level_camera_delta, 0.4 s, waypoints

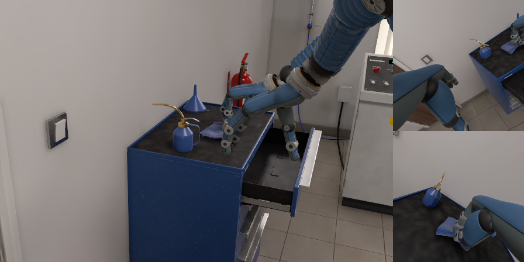R 169 632 1672, -25 96 9, -91 -27 33, 0, tips 26 62 198, 38 84 201, 7 82 199, -22 81 194. L 210 501 1137, 0 100 0, 94 0 -33, 154, tips 26 17 196, 37 -167 198, 7 -168 200, -22 -169 194. Camera 840, 1 37 93, 100 -4 0

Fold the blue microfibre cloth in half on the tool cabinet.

R524521489500500501500t505535486i498477491m501492496 L500500500500500500500
